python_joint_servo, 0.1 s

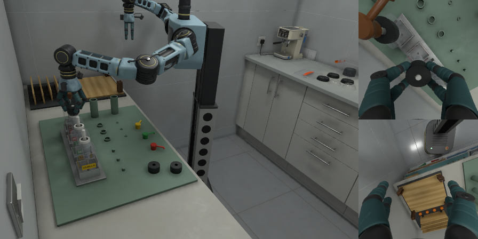R joints 154 85 -129 127 -71 107 133, 340 -332 348, 0 0 -100, 0 100 0, 112, tips 19 -66 131, 19 66 131, -19 66 131, -19 -66 131. L joints 69 50 -55 66 -111 100 169, 562 405 206, 0 0 -100, -93 36 0, 29, tips 19 22 130, 19 -23 130, -19 -23 131, -19 23 131. Torso joints 800. Base. Camera 299 1469 736, -15 -86 -48, -99 14 6
right.servo_j([2.692, 1.483, -2.258, 2.208, -1.238, 1.863, 2.313])
right.gripper.move(0.112)
right.move_thumb(0.019, -0.066, 0.131)
right.move_index(0.019, 0.066, 0.131)
right.move_middle(-0.019, 0.066, 0.131)
right.move_ring(-0.019, -0.066, 0.131)
left.servo_j([1.196, 0.866, -0.958, 1.145, -1.931, 1.750, 2.947])
left.gripper.move(0.029)
left.move_thumb(0.019, 0.022, 0.130)
left.move_index(0.019, -0.023, 0.130)
left.move_middle(-0.019, -0.023, 0.131)
left.move_ring(-0.019, 0.023, 0.131)
torso.move(0.800)
base.move(0.000, 0.000, 0.000)

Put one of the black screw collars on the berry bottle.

left.servo_j([1.182, 0.865, -0.959, 1.142, -1.934, 1.735, 2.962])
left.gripper.move(0.014)
left.move_thumb(0.019, 0.015, 0.128)
left.move_index(0.021, -0.012, 0.127)
left.move_middle(-0.017, -0.011, 0.128)
left.move_ring(-0.017, 0.010, 0.127)
base.move(0.000, 0.000, 0.001)
